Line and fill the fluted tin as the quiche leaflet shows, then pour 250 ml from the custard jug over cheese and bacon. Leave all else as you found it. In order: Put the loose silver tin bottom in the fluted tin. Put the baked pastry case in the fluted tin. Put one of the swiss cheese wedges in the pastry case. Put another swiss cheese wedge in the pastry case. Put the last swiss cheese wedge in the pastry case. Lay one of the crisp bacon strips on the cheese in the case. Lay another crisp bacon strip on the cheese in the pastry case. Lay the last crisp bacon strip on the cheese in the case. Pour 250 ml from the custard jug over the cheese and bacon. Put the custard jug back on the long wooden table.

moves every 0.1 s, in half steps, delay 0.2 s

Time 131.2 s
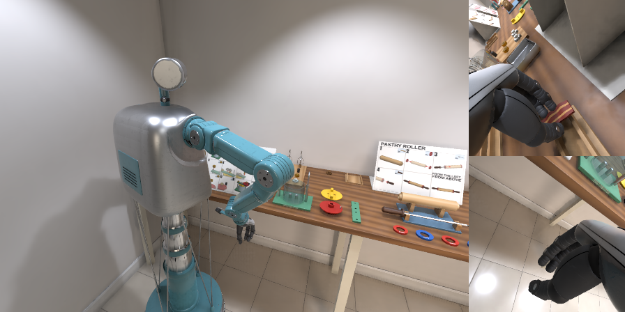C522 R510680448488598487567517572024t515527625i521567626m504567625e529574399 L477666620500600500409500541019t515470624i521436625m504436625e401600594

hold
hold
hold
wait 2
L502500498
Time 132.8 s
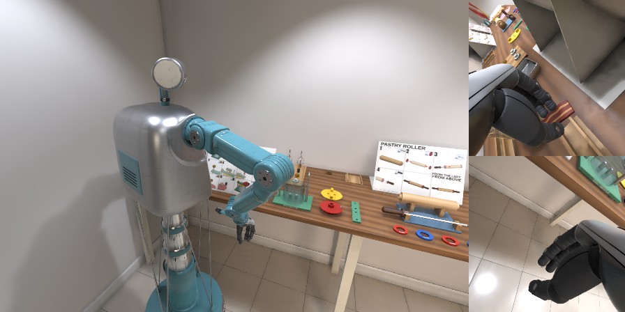C522 R510680448488598487567518572024t515527625i521567626m504567625e529574399 L471650617500600501416500555019t515470624i521436625m504436625e391593599

L404464464498538502500
L401480461498538502500e425476499
L401494461500538502500
L400508463500538502500
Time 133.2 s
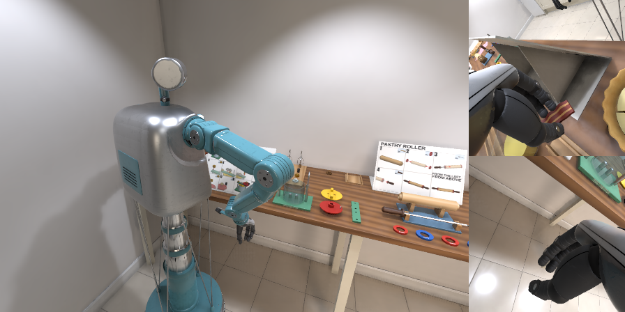C522 R510680448488598487567517572024t515527625i521567626m504567625e529574399 L453639610500600501434500575019t515470624i521436625m504436625e376588601

L402520463498540500500
L406536464498540500500
L412550467500540502500
L427564471500538502500
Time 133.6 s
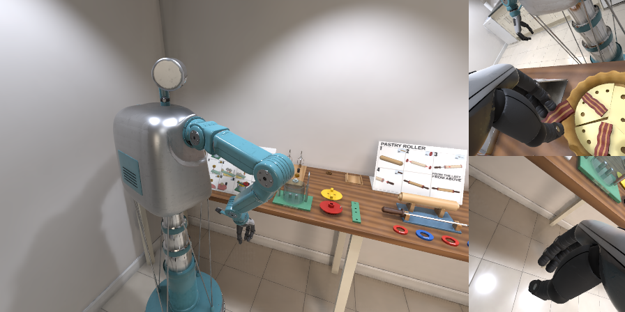C522 R510680448488598487567517572024t515527625i521567626m504567625e529574399 L432640602501600501458500591019t515470624i521436625m504436625e361584598

L443572477498534502500
L462560486500526502500
L477542493500518500500
L490520497500508500500
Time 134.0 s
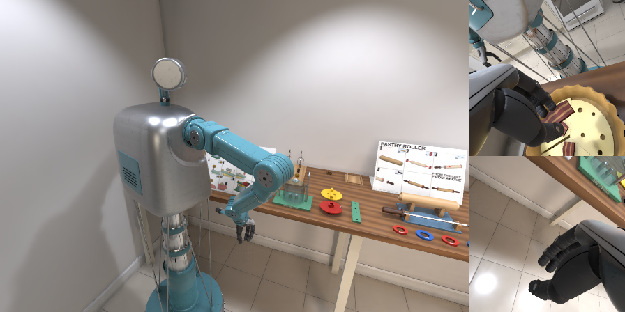C522 R510680448488598487567517572024t515527625i521567626m504567625e529574399 L418650596501600500481500598019t515470624i521436625m504436625e354585595

hold
L500500498
hold
L500504500
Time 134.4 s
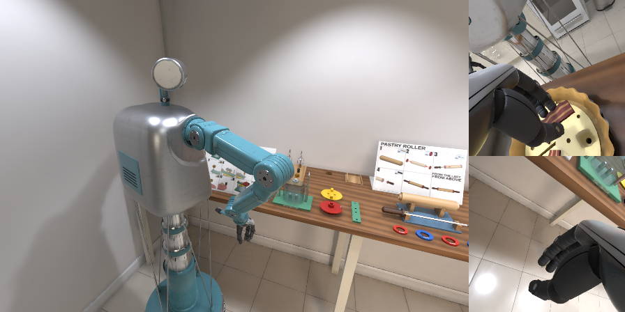C522 R510680448488598487567518572024t515527625i521567626m504567625e529574399 L413658595500600500492500600019t515470624i521436625m504436625e354586595

L500518502
L500536502
L500550502
L500554502
